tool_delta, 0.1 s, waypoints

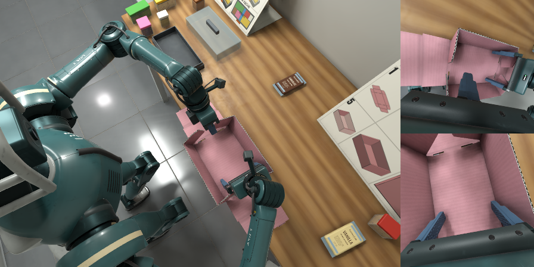R 88 761 146, -23 89 40, 87 0 49, 106. L 4 676 271, 30 91 -28, 41 -38 -83, 0. Base. Camera 1579, -5 93 36, 100 5 0

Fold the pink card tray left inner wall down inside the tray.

R494498516500502500501 L487467475494504502500 B500500500
